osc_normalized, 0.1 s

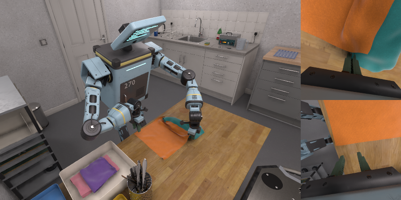R 232 -138 859, 1 -1 -100, 100 0 1, 39. L 528 136 767, -2 10 -99, -21 97 10, 3. Base. Camera 930 -661 1651, -61 58 -54, 71 70 -4

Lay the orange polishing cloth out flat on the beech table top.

[0.000, 0.000, 0.000, 0.000, 0.000, 0.000, 0.30, 0.009, 0.016, 0.019, -0.018, -0.007, 0.028, 1.00, 0.000, 0.000, 0.000]
